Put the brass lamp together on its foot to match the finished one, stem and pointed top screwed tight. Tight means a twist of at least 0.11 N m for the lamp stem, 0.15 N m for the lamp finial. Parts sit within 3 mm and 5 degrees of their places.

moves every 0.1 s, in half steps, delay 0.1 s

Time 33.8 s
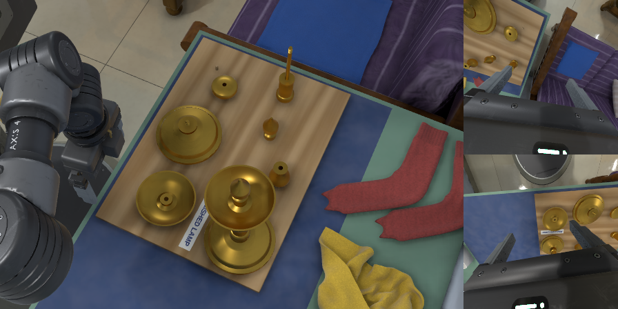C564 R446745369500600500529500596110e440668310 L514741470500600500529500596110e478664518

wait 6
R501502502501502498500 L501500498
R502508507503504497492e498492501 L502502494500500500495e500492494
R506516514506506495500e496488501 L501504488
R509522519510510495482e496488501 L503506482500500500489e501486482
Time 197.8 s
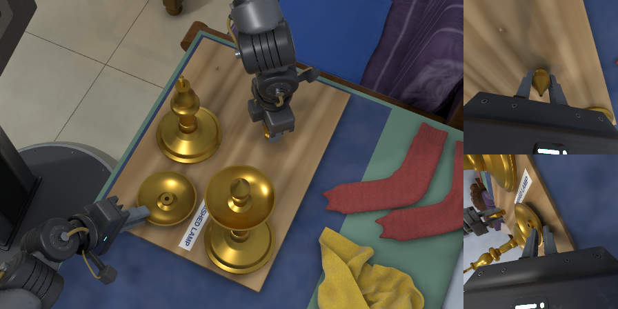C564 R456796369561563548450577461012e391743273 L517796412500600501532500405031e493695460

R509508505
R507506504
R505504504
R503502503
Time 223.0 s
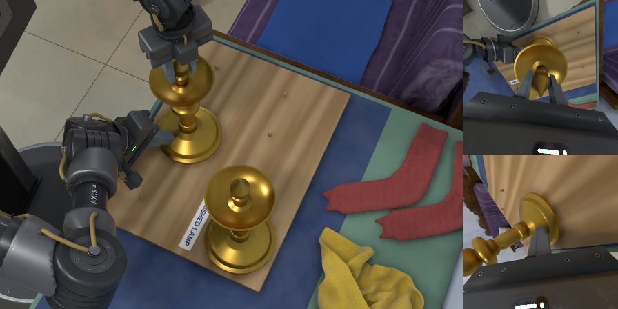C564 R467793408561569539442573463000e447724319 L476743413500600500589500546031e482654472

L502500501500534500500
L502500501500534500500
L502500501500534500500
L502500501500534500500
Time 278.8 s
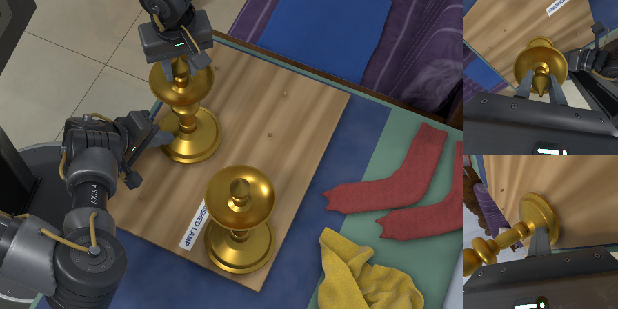C564 R467793408561569539442572463000e447724319 L476744414500600499402499478031e488667473

L502500501501588498500
L502500501500588500500
L502502501500588500500
L502502501500588500500
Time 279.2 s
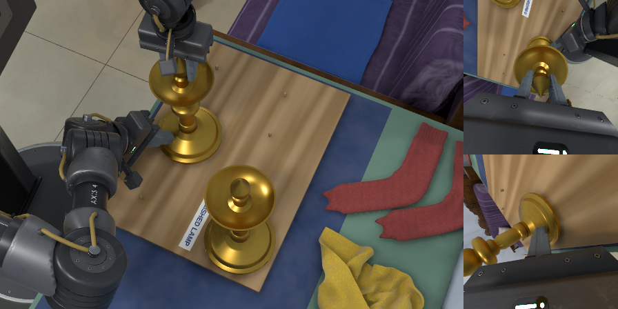C564 R467793408561569539442572463000e447724319 L476744414500600500410500544031e488666473

L502502501500588500500
L502502501500588500500
L502500501500588500500
L502500499500588500500
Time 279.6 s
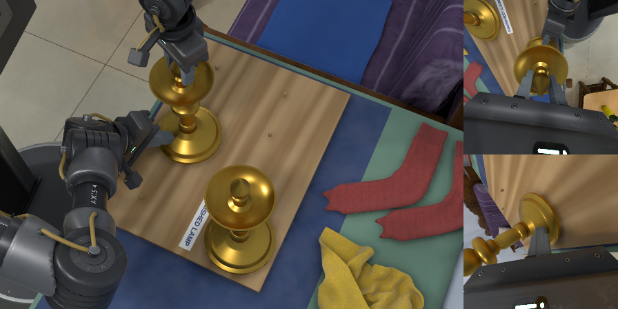C564 R467793408561569539442572463000e447724319 L476744414499600500450500587031e488665472

L502502499500588500500
L502502501500588500500
L502500501500574500500
L502500501500542500500
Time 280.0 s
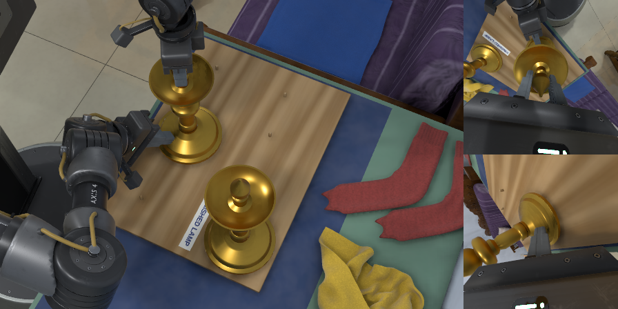C564 R467793408561569539442572462000e447724319 L476744414500600500505500600031e487665472

hold
hold
hold
L502500499500500500517e507520498
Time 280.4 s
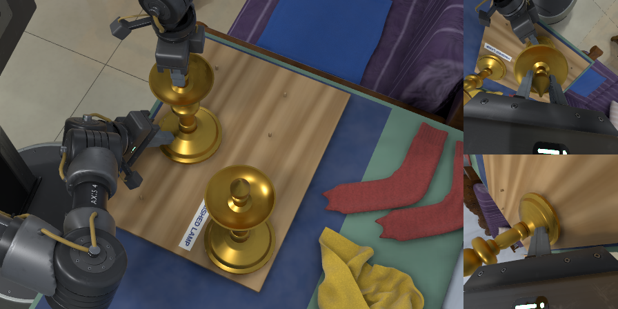C564 R467793408561569539442572463000e447724319 L476744414500600500511500599031e487664472

hold
hold
L500502500
hold
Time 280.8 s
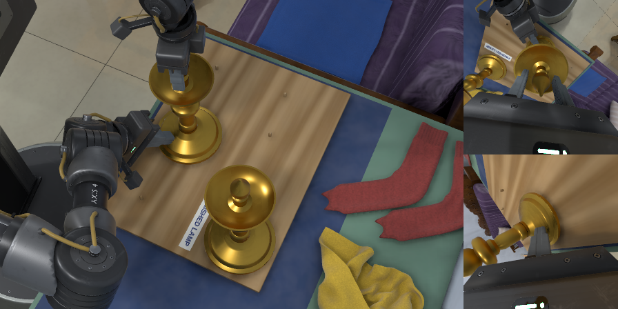C564 R467793408561569539442572463000e447724319 L476744414500600500512500599048e488667472

hold
L502500501
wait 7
L502502501500500500492
hold
hold
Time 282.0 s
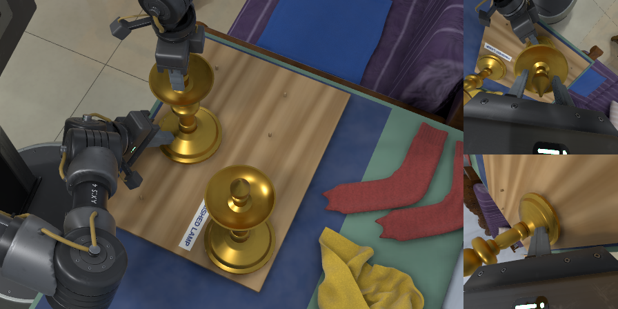C564 R467793408561569539442572463000e447724319 L476744414500600500511500599040e488667472

L501500498500500500492
hold
L502500499500500500492
L502500501
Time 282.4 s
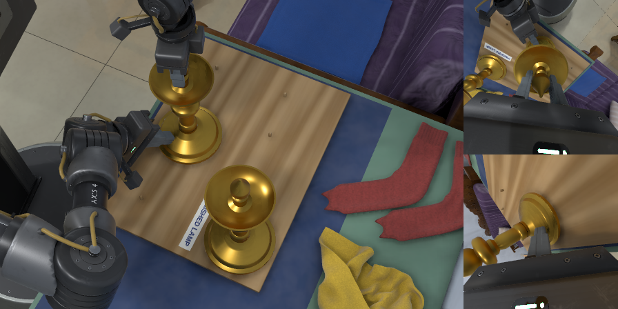C564 R467793408561569539442572462000e447724319 L476744414500600500511500599031e488667472

L502500501500500500492
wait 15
L502500501500500500517
hold
hold
hold
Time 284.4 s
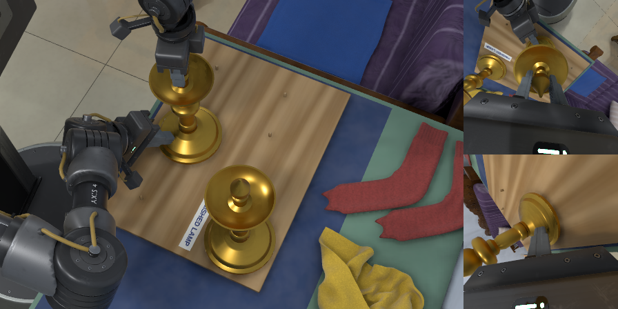C564 R467793408561569539442572463000e447724319 L476744414500600500511500599046e488667472

hold
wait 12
L500502500500488500500
L501502498500464500500
L502500499500442500500
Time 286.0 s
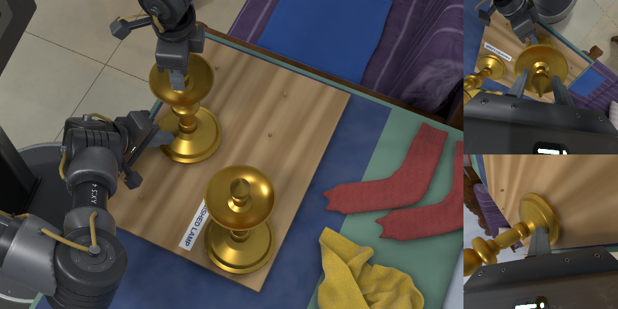C564 R467793408561569539442572462000e447724319 L476744414500600500509500600048e488667472

L502500499500434500500
L502500501500432500500
L500502500500432500500
L500502500500432500500
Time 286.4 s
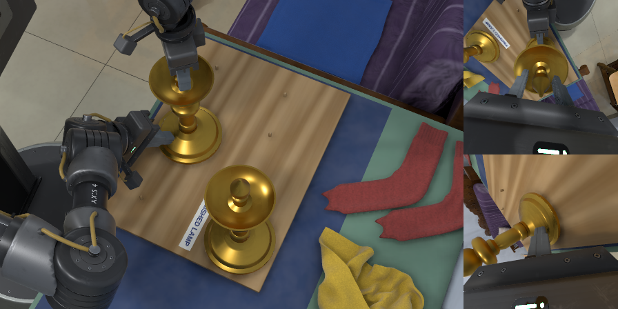C564 R467793408561569539442572462000e447724319 L476744414500600500468500595048e489668472

L500502500500432500500
L502500501500432500500
L502500501500432500500
L502500501500432500500
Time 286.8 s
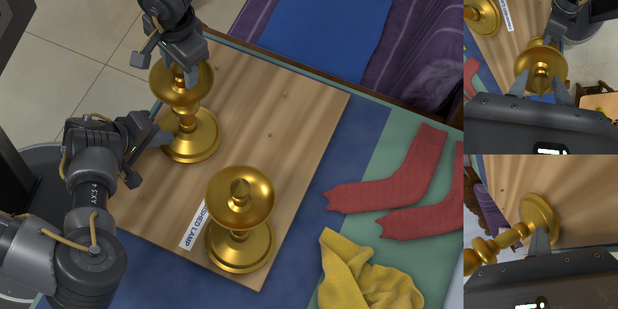C564 R467793408561569539442572462000e447724319 L476744414500600500429500570048e489668472

L502500501500432500500
L502500501500432500500
L502502499500432500500
L501502498500432500500
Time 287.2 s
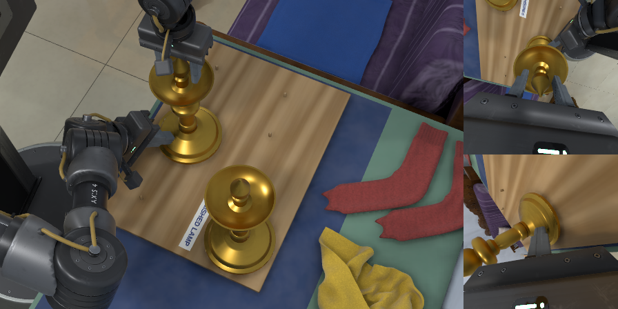C564 R467793408561569539442572462000e447724319 L476744414500600500405500531048e489668472

L500502500500432500500
L502500501500432500500
L502500501500432500500
L502500501500432500500
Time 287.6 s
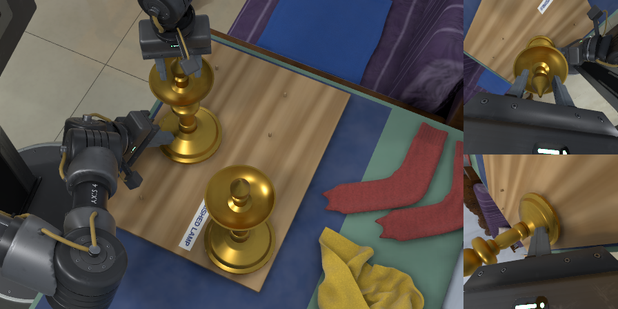C564 R467793408561569539442572462000e447724319 L476744414500600500402500479048e489668472

L502500501500432500500
L502500501500432500500
L502500499500432500500
L502502499500432500500
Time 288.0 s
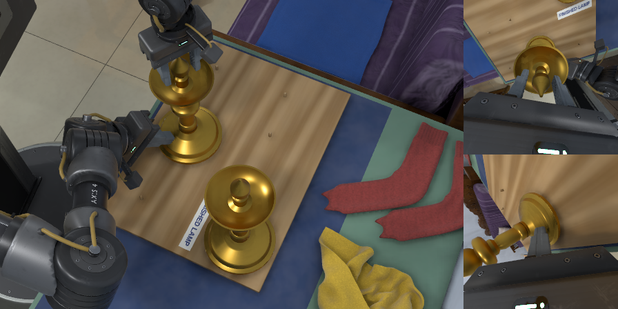C564 R467793408561569539442572462000e447724319 L476744414500600500422500438048e489668472

L501502498500430500500
L500502500500432500500
L500500500500432500500
L502500501500432500500
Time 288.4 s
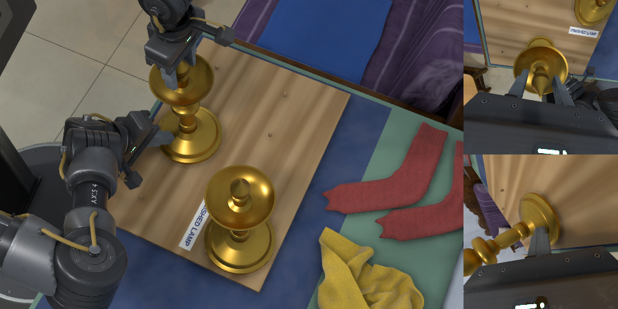C564 R467793408561569539442572462000e447724319 L476744413500600500453500412048e489668472

L502500501500444500500
L502500499502468501500
hold
hold
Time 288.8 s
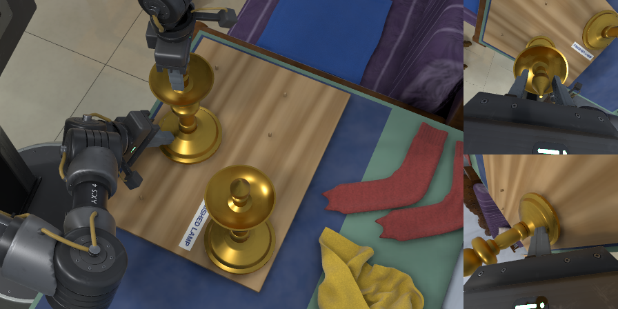C564 R467793408561569539442572462000e447724319 L476744413500600500488500401048e489668472

hold
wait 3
L500502500500500500492
hold
hold
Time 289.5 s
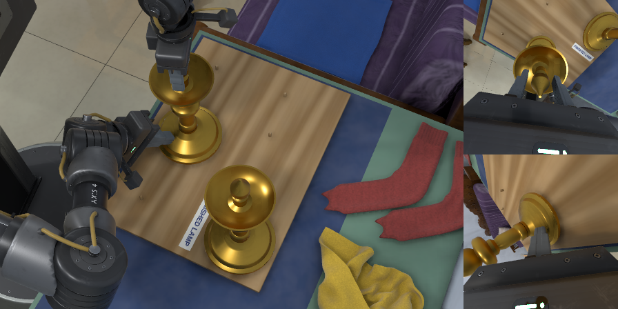C564 R467793408561569539442572462000e447724319 L476744413500600501489501401046e489668471

L502500501500500500492
hold
L502500501500500500492
hold
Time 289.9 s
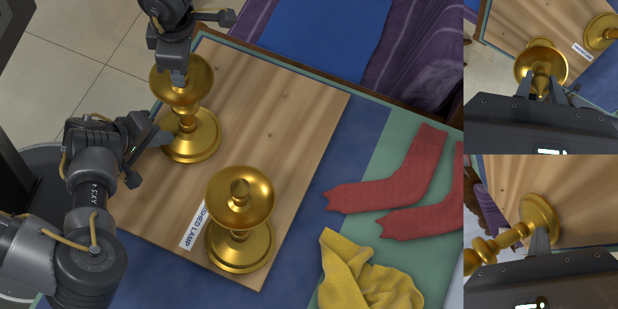C564 R467793408561569539442572462000e447724319 L476744413500600501489501401031e489668472

L502500501500500500492
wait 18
L502500501500506500500
L502500501500518500500
L502500501500528500500
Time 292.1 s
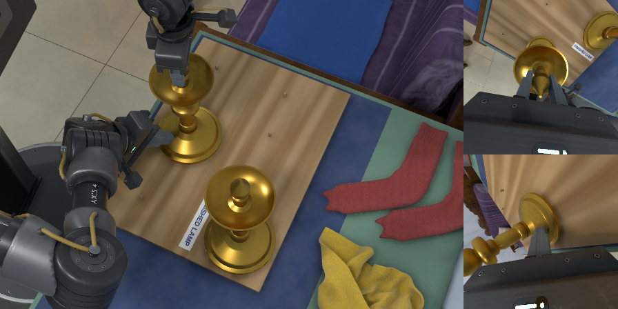C564 R467793408561569539442572463000e447724319 L476744413500600501486501401031e489668472

L502500501500534500500
L502500501500534500500
L502500501500534500500
L502500501500534500500
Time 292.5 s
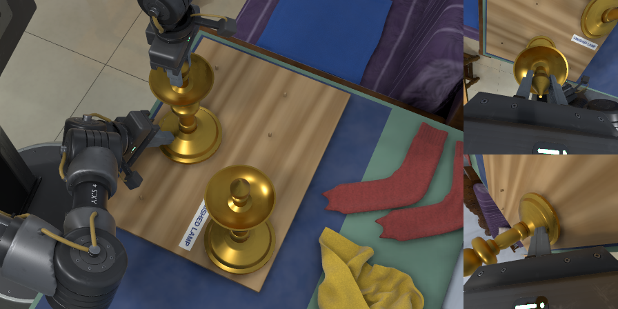C564 R467793408561569539442572463000e447724319 L476744413500600501462501407031e488668472

L502500501499534502500
L500500500499534502500
L500500500500534500500
L501500498500534500500
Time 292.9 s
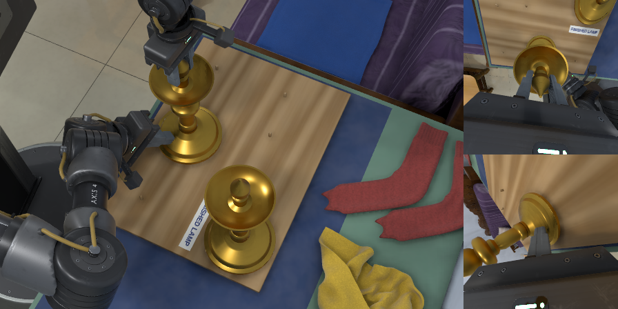C564 R467793408561569539442572463000e447724319 L476744413500600501441501419031e488667472

L502500501500534500500
L502500501500534500500
L502500501500534500500
L500500500500534500500
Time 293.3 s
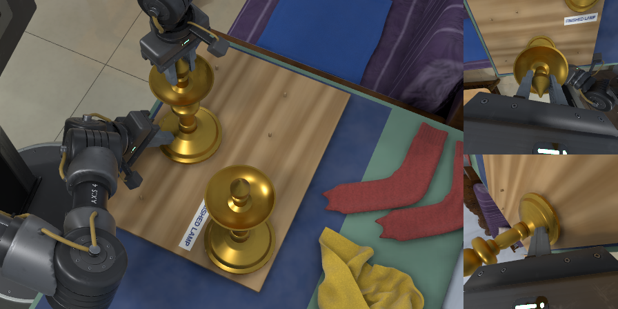C564 R467793408561569539442572463000e447724319 L476744414500600501424501435031e488667472

L500500500499534502500
L500500500499534502500
L500500500499534502500
L500500500500528500500
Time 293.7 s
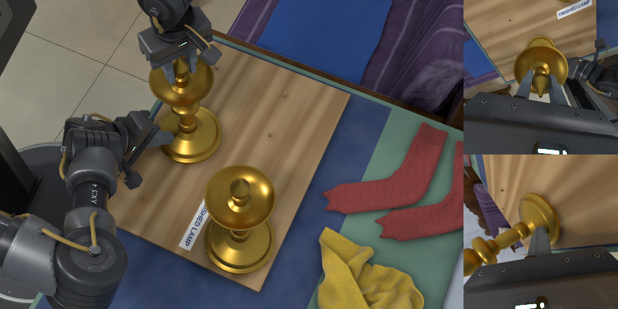C564 R467793408561569539442572462000e447724319 L476744414500600501411500454031e488667472

L500500500499516502500
hold
hold
hold
L502500501500512500500
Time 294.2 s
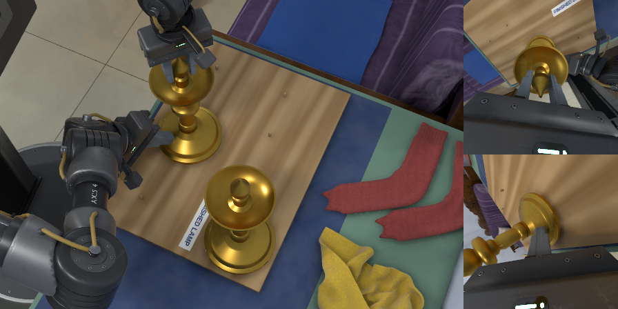C564 R467793408561569539442572463000e447724319 L476744414500600501408500460031e488667472

L502500501500540500500
L500500500499562502500
L500500500499572502500
L500500500499574502500
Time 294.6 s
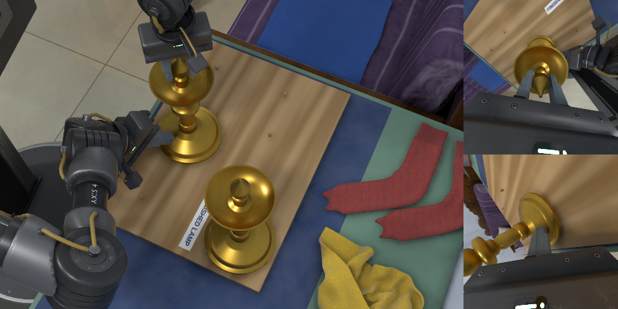C564 R467793408561569539442572463000e447724319 L476744414500600501402500482031e488667472

L500500500499576502500
L500500500499576502500
L500500500499576502500
L500500500499576502500
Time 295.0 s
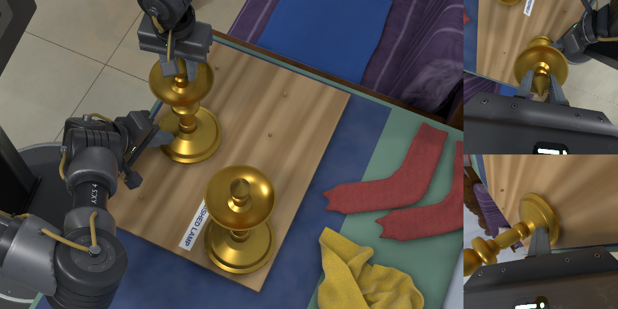C564 R467793408561569539442572462000e447724319 L476744414500600500405500532031e488666472

L500500500499574502500
L500500500500576500500
L502500501500576500500
L502500501500576500500
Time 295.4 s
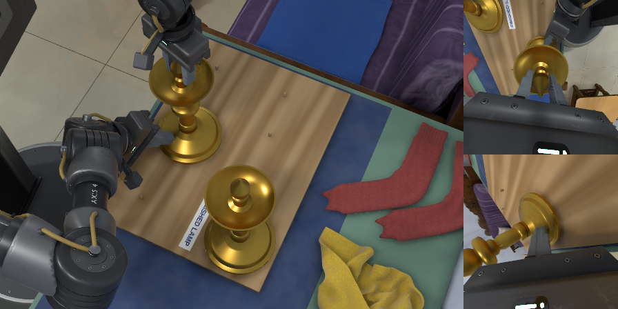C564 R467793408561569539442572462000e447724319 L476744414500600500438500579031e488665472

L502500501500576500500
L502500501500576500500
L502500501500562500500
L502500501500534500500
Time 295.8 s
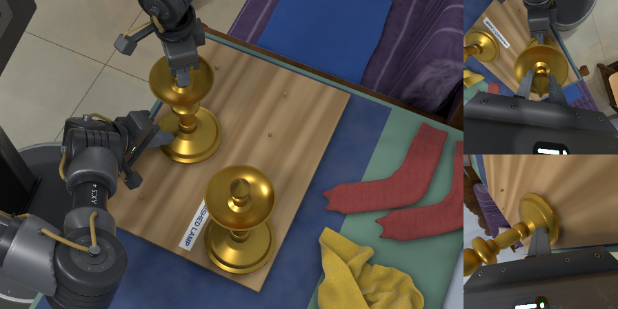C564 R467793408561569539442572463000e447724319 L476744414500600500485500599031e487665472

hold
hold
hold
L502500501500500500517
hold
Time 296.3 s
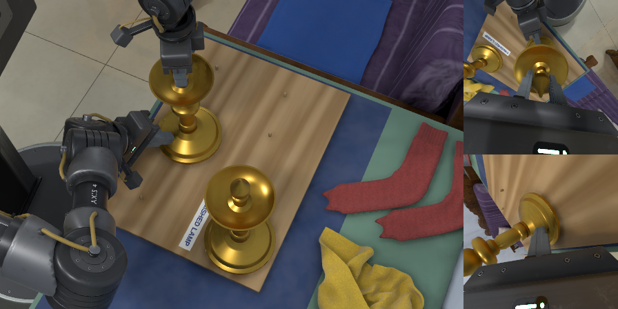C564 R467793408561569539442572463000e447724319 L476744414500600500494500600031e487665472

hold
hold
hold
hold
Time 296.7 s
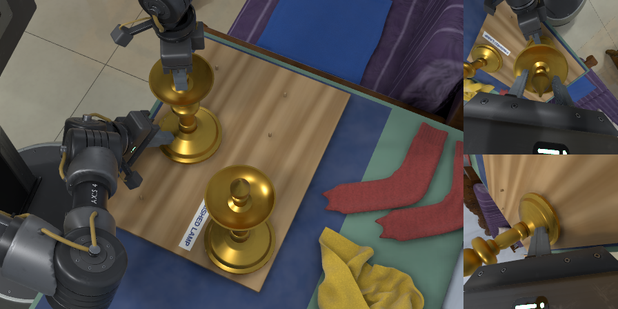C564 R467793408561569539442572462000e447724319 L476744414500600500494500600048e487665472

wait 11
L500502500500488500500
L500502500500464500500
L501500498500444500500
L502500499500434500500
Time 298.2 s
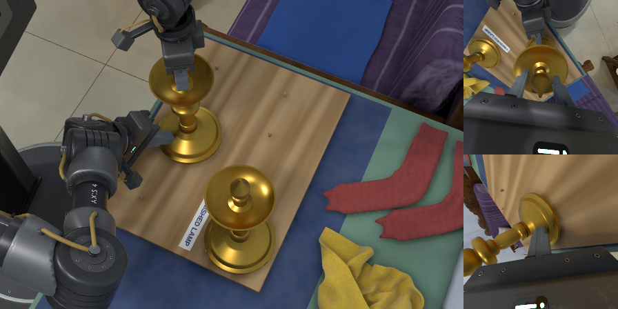C564 R467793408561569539442572462000e447724319 L476744414500600500479500598048e487665472

L502500499500430500500
L502502501500430500500
L502500501500432500500
L502502501500432500500
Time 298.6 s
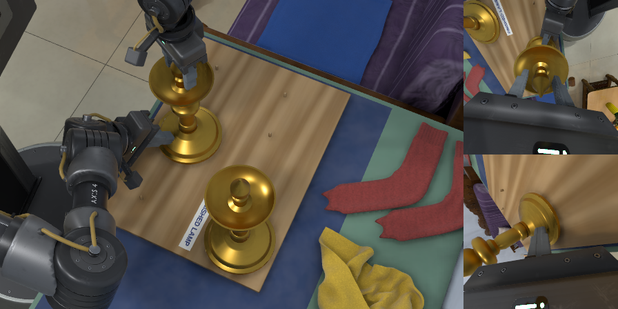C564 R467793408561569539442572462000e447724319 L476744414500600500437500578048e488666472

L502500501500432500500
L502502501500432500500
L502500501500432500500
L500500500500432500500
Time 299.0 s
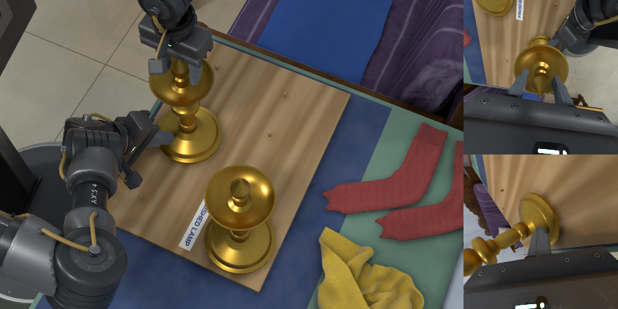C564 R467793408561569539442572462000e447724319 L476744414500600500407500537048e489668472

L501500498500432500500
L501502498500432500500
L502502499500430500500
L502500501500430500500
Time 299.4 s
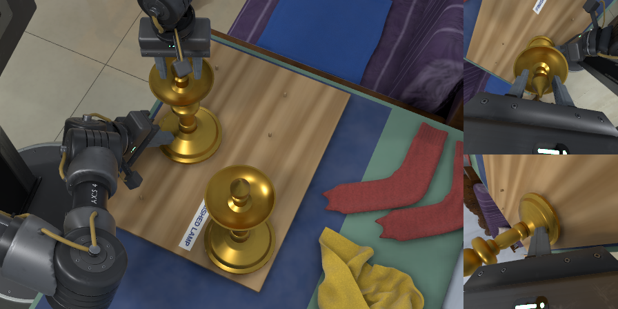C564 R467793408561569539442572462000e447724319 L476744413500600500400500497048e489668472

L502500501500432500500
L502500501500432500500
L502502501500432500500
L500502500500432500500
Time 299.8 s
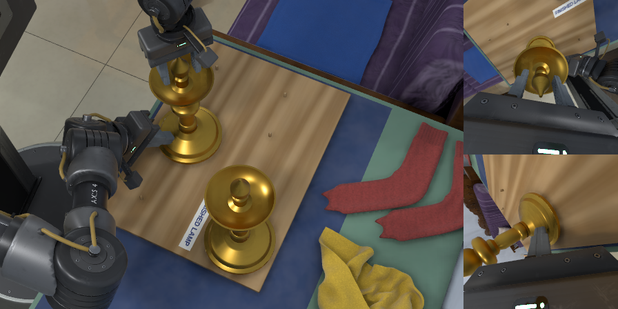C564 R467793408561569539442572462000e447724319 L476744414500600500415500447048e489668472

L500500500500434500500
L500500500500432500500
L502500501500432500500
L502502501500432500500
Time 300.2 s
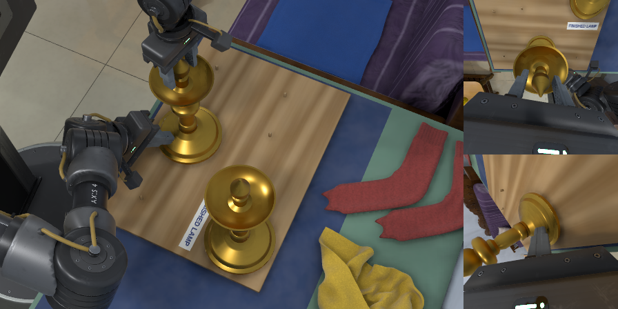C564 R467793408561569539442572462000e447724319 L476744414500600500443500418048e489668472

L502502499500432500500
L502500499502432501500
L502500499502432501500
L500500500500444500500
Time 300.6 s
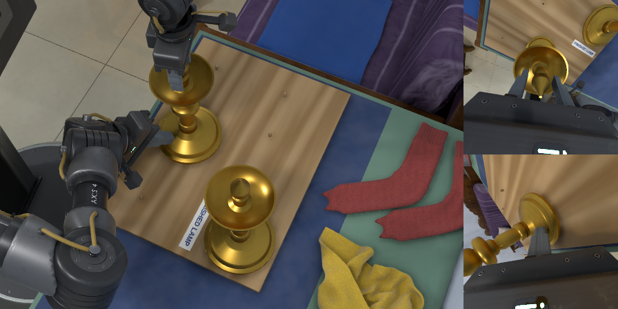C564 R467793408561569539442572462000e447724319 L476744413500600501492501400048e489668471

L500500500500468500500
L500500500500488500500
hold
L502502501
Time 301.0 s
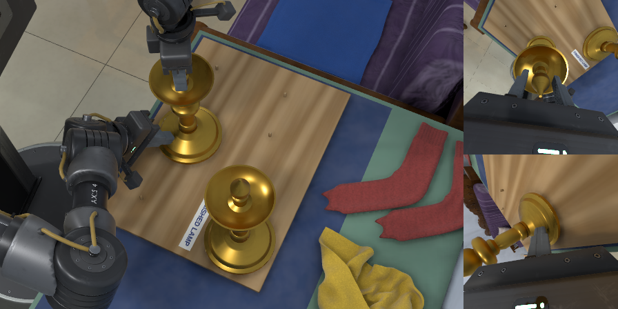C564 R467793408561569539442572462000e447724319 L476744413500600501507501400048e489668471

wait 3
L502500501500500500492
hold
hold
L500500500500500500492
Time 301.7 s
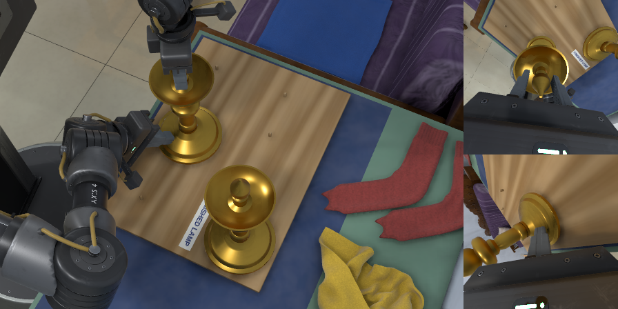C564 R467793408561569539442572462000e447724319 L476744414500600501506501400040e489668472

L500500500500500500492
L502500499500500500492
L502502501500500500492
hold
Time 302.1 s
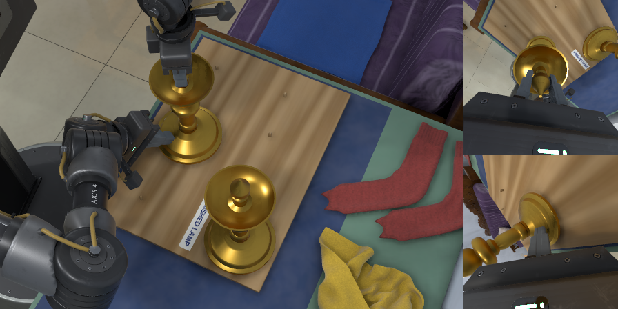C564 R467793408561569539442572463000e447724319 L476744413500600501506501400031e489668472

L502502501500500500492
hold
R500512500
hold
L502500501
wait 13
L502500501500516500500
L502500501499546502500
L502500501499574502500
L502500501500586500500
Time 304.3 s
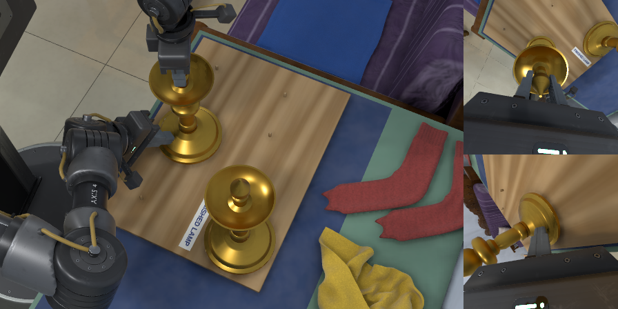C564 R467793408561569539442572463000e447724319 L476744414500600501487501401031e489668472

L502500501500588500500
L502500501500588500500
L502500501500588500500
L502500501500588500500
